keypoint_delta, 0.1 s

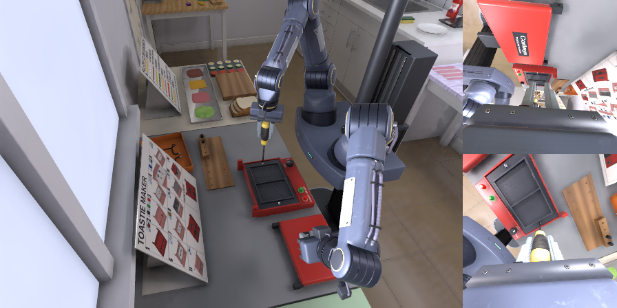R 118 676 820, 0 100 -1, -97 1 22, 29. L 197 684 403, -14 71 69, -98 0 -20, 18. Base. Camera 1691, -1 69 73, 100 1 0

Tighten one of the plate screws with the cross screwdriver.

R503504500466500501527499499 L500500500 B500500500
